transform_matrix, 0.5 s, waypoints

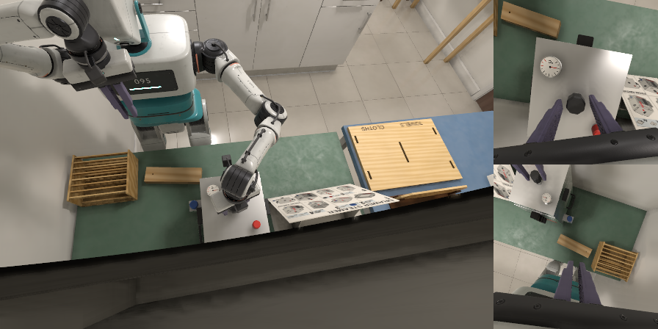R 302 -20 501, 8 4 -100, 15 -99 -3, 12. L 559 234 292, 0 0 -100, -29 96 0, 59. Base. Camera 723 187 1056, -37 14 -92, 18 98 8
right matrix: 0.985 0.150 0.082 0.302 0.147 -0.988 0.042 -0.020 0.088 -0.029 -0.996 0.501; gripper: 0.012
left matrix: -0.958 -0.287 0.003 0.559 -0.287 0.958 0.002 0.234 -0.003 0.001 -1.000 0.292; gripper: 0.059
base: 0.000 0.000 0.000

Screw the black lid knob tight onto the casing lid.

left matrix: -0.625 -0.781 0.003 0.559 -0.781 0.625 0.002 0.234 -0.003 -0.001 -1.000 0.292
